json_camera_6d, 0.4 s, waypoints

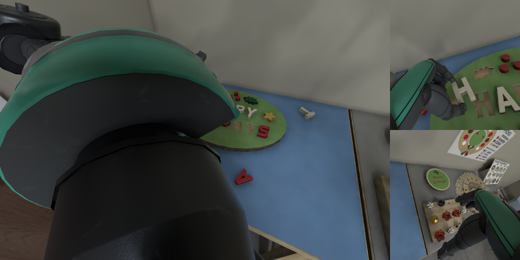R 356 -22 143, 7 66 75, 94 -29 16, 96, tips 15 -12 123, 21 106 124, 4 106 125, -13 107 122, -28 104 102. L 24 -177 724, 36 66 66, -23 75 -62, 29, tips 15 -16 124, 14 -75 125, 7 -45 63, -10 -42 56, -22 -42 51. Base. Head 71 47. Camera 501, -8 -66 -75
{"right": {"position": [0.356, -0.022, 0.143], "rotation": [-0.326, -0.691, 0.646, 0.942, -0.291, 0.165], "gripper": 0.096, "thumb": [0.015, -0.012, 0.123], "index": [0.021, 0.106, 0.124], "middle": [0.004, 0.106, 0.125], "ring": [-0.013, 0.107, 0.122], "little": [-0.028, 0.104, 0.102]}, "left": {"position": [0.024, -0.177, 0.724], "rotation": [0.904, -0.070, -0.421, -0.231, 0.748, -0.622], "gripper": 0.029, "thumb": [0.015, -0.016, 0.124], "index": [0.014, -0.075, 0.125], "middle": [0.007, -0.045, 0.063], "ring": [-0.010, -0.042, 0.056], "little": [-0.022, -0.042, 0.051]}, "base": [0.000, 0.000, 0.000], "head": [1.239, 0.822]}

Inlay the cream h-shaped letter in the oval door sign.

{"right": {"position": [0.357, -0.022, 0.144], "rotation": [-0.326, -0.691, 0.645, 0.942, -0.291, 0.165], "gripper": 0.096, "thumb": [0.015, -0.012, 0.123], "index": [0.021, 0.106, 0.124], "middle": [0.004, 0.106, 0.125], "ring": [-0.013, 0.107, 0.122], "little": [-0.028, 0.104, 0.102]}, "left": {"position": [0.048, -0.145, 0.716], "rotation": [0.833, 0.071, -0.549, -0.434, 0.700, -0.568], "gripper": 0.014, "thumb": [0.016, -0.035, 0.121], "index": [0.017, -0.058, 0.122], "middle": [0.007, -0.045, 0.063], "ring": [-0.011, -0.043, 0.056], "little": [-0.021, -0.041, 0.051]}, "base": [0.000, 0.000, 0.000], "head": [1.238, 0.821]}
